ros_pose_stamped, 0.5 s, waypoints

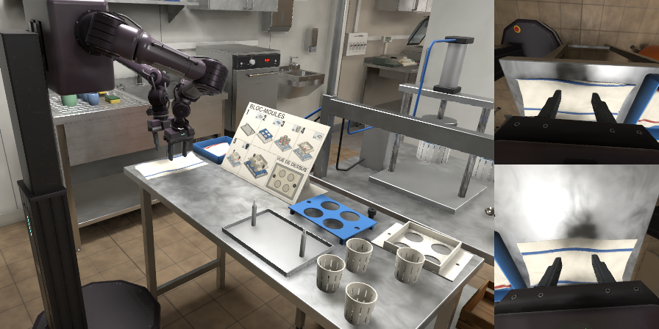R 384 -43 928, 0 17 -99, -100 -3 -1, 55. L 394 78 928, 0 -17 -99, 100 -3 1, 55. Base. Camera -347 -1293 1501, 61 69 -39, 76 -65 4
right_pose: {position: {x: 0.3843, y: -0.0428, z: 0.9282}, orientation: {x: -0.715, y: 0.694, z: 0.059, w: 0.063}}
right_gripper: {position: 0.0547}
left_pose: {position: {x: 0.3941, y: 0.0778, z: 0.9279}, orientation: {x: 0.716, y: 0.693, z: -0.058, w: 0.063}}
left_gripper: {position: 0.0553}
base: {forward: 0.0000, left: 0.0000, turn_left: 0.000}

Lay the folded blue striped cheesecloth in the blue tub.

right_pose: {position: {x: 0.3865, y: -0.0446, z: 0.8765}, orientation: {x: -0.696, y: 0.712, z: 0.063, w: 0.065}}
left_pose: {position: {x: 0.3888, y: 0.0651, z: 0.8783}, orientation: {x: 0.709, y: 0.700, z: -0.061, w: 0.060}}
